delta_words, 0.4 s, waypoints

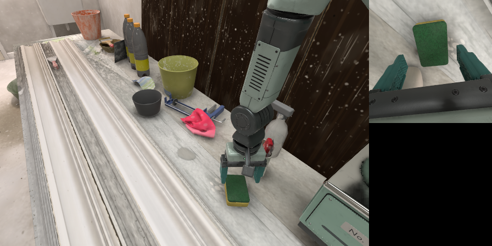R 163 508 366, 4 100 -4, -100 4 1, 88. Camera 1288, 0 63 77, 100 0 0

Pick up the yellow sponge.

R right 1 down 19 tipaway 2 cw 2 tipleft 2
